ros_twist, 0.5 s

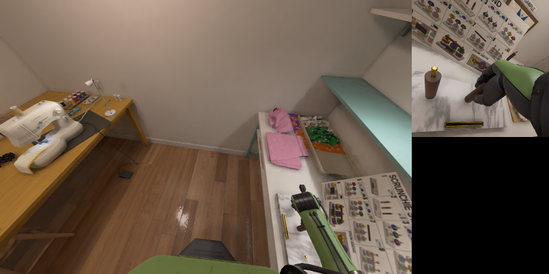R 282 -438 864, 0 -1 -100, -43 -90 1, 18, tips 15 28 125, 24 60 126, 6 62 125, -10 42 60. Base. Head 5 48. Camera 128 7 1584, 67 6 -74, 9 -100 0

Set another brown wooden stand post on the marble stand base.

twist: {linear: {x: 0.000, y: 0.000, z: 0.000}, angular: {x: 0.00, y: 0.00, z: 0.00}}
gripper: {position: 0.028}
thumb: {thumb_x: -0.004, thumb_y: -0.024, thumb_z: 0.003}
index: {index_x: 0.002, index_y: 0.020, index_z: 0.002}
middle: {middle_x: 0.000, middle_y: 0.016, middle_z: 0.002}
ring: {ring_x: 0.000, ring_y: 0.000, ring_z: 0.000}
cmd_vel: {linear: {x: 0.000, y: 0.000}, angular: {z: 0.000}}
head: {pan: 0.00, tilt: 0.00}
